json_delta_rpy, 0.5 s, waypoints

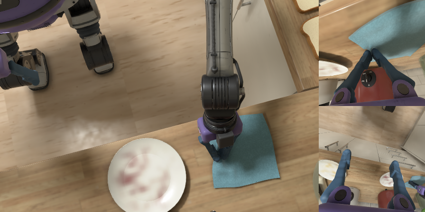R 443 40 1098, 0 0 -100, 0 100 0, 100. L 671 437 929, 50 -1 -87, 2 100 0, 1. Camera 713 277 1787, -21 6 -98, 26 97 0

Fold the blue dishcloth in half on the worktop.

{"right": {"position": {"x": 0.2, "y": 0.2, "z": -0.1}}, "left": {"position": {"x": 0.1, "y": 5.3, "z": 14.2}, "rotation": {"roll": 0.1, "pitch": 0.2, "yaw": 0.0}, "grip": 0.03}}
